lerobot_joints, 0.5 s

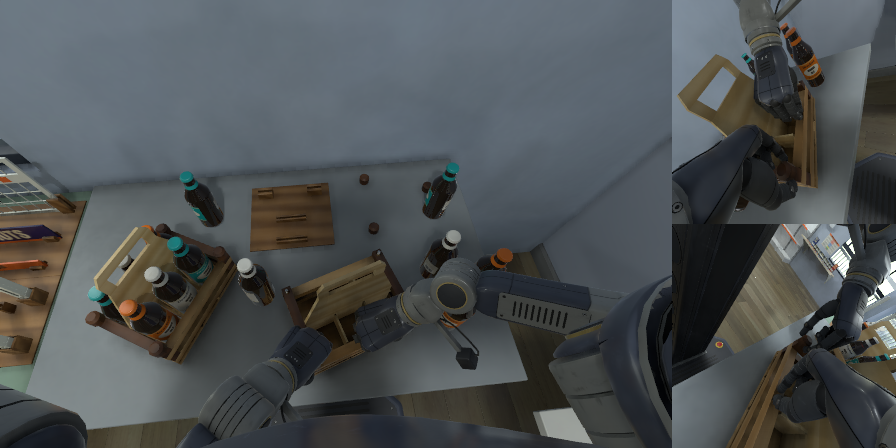R joints 79 55 -140 112 69 -43 -71, 218 -95 87, 12 5 -99, -33 95 1, 0, tips 16 39 124, 16 57 125, 6 44 74, -9 40 66, -21 39 59. L joints -22 -45 -22 122 -14 -43 -2, 180 24 109, 0 0 -100, -75 66 0, 16, tips 14 -26 124, 16 -69 126, 6 -44 72, -10 -41 64, -22 -41 58. Torso joints 748. Base. Head -6 60. Camera 96 -8 773, 50 -5 -87, -10 -99 0
{"right_j1.pos": 78.5, "right_j2.pos": 54.8, "right_j3.pos": -139.7, "right_j4.pos": 111.6, "right_j5.pos": 69.2, "right_j6.pos": -42.5, "right_j7.pos": -70.7, "right_grip.pos": 0, "right_thumb_x.pos": 15.9, "right_thumb_y.pos": 39.1, "right_thumb_z.pos": 124.2, "right_index_x.pos": 15.9, "right_index_y.pos": 57.0, "right_index_z.pos": 125.4, "right_middle_x.pos": 6.4, "right_middle_y.pos": 43.6, "right_middle_z.pos": 74.4, "right_ring_x.pos": -9.5, "right_ring_y.pos": 40.2, "right_ring_z.pos": 66.4, "right_little_x.pos": -21.2, "right_little_y.pos": 39.0, "right_little_z.pos": 59.3, "left_j1.pos": -22.0, "left_j2.pos": -44.8, "left_j3.pos": -21.7, "left_j4.pos": 122.4, "left_j5.pos": -14.5, "left_j6.pos": -43.1, "left_j7.pos": -1.6, "left_grip.pos": 17, "left_thumb_x.pos": 14.3, "left_thumb_y.pos": -25.7, "left_thumb_z.pos": 124.3, "left_index_x.pos": 15.6, "left_index_y.pos": -68.6, "left_index_z.pos": 125.7, "left_middle_x.pos": 6.4, "left_middle_y.pos": -44.5, "left_middle_z.pos": 71.6, "left_ring_x.pos": -10.2, "left_ring_y.pos": -41.1, "left_ring_z.pos": 63.9, "left_little_x.pos": -21.6, "left_little_y.pos": -40.6, "left_little_z.pos": 57.7, "t1.pos": 748.3, "forward.pos": 0.0, "left.pos": 0.0, "turn_left.pos": 0.0, "pan.pos": -5.7, "tilt.pos": 60.1}

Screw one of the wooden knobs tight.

{"right_j1.pos": 78.4, "right_j2.pos": 54.3, "right_j3.pos": -140.0, "right_j4.pos": 110.5, "right_j5.pos": 69.0, "right_j6.pos": -42.2, "right_j7.pos": -71.1, "right_grip.pos": 10, "right_thumb_x.pos": 13.0, "right_thumb_y.pos": 31.4, "right_thumb_z.pos": 125.3, "right_index_x.pos": 13.9, "right_index_y.pos": 68.1, "right_index_z.pos": 127.5, "right_middle_x.pos": 6.4, "right_middle_y.pos": 43.6, "right_middle_z.pos": 74.5, "right_ring_x.pos": -9.5, "right_ring_y.pos": 40.2, "right_ring_z.pos": 66.6, "right_little_x.pos": -21.0, "right_little_y.pos": 39.1, "right_little_z.pos": 59.2, "left_j1.pos": -22.0, "left_j2.pos": -44.8, "left_j3.pos": -21.6, "left_j4.pos": 122.5, "left_j5.pos": -14.4, "left_j6.pos": -43.3, "left_j7.pos": -1.6, "left_grip.pos": 0, "left_thumb_x.pos": 9.6, "left_thumb_y.pos": -38.5, "left_thumb_z.pos": 122.0, "left_index_x.pos": 20.4, "left_index_y.pos": -55.3, "left_index_z.pos": 122.8, "left_middle_x.pos": 6.4, "left_middle_y.pos": -44.5, "left_middle_z.pos": 71.3, "left_ring_x.pos": -10.2, "left_ring_y.pos": -41.1, "left_ring_z.pos": 63.5, "left_little_x.pos": -21.3, "left_little_y.pos": -40.6, "left_little_z.pos": 57.2, "t1.pos": 747.6, "forward.pos": 0.1, "left.pos": 0.1, "turn_left.pos": 0.0, "pan.pos": -5.8, "tilt.pos": 60.1}
